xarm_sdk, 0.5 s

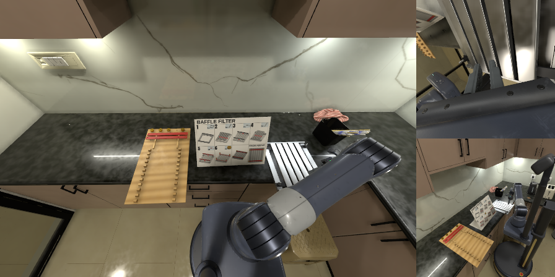R 335 -406 82, -9 67 -74, 3 -74 -67, 16. Base. Head 0 52. Camera 16 151 787, 62 0 -78, 0 -100 0
arm.set_servo_cartesian([335.0, -406.4, 81.9, -137.8, 2.6, 4.6])
arm.set_gripper_position(124)
base.move(0.0, 0.0, 0.0)
head.move(0.0, 51.5)

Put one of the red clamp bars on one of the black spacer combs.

arm.set_servo_cartesian([340.6, -347.0, 88.3, -141.6, 2.7, 5.0])
arm.set_gripper_position(214)
base.move(0.2, 0.0, 0.0)
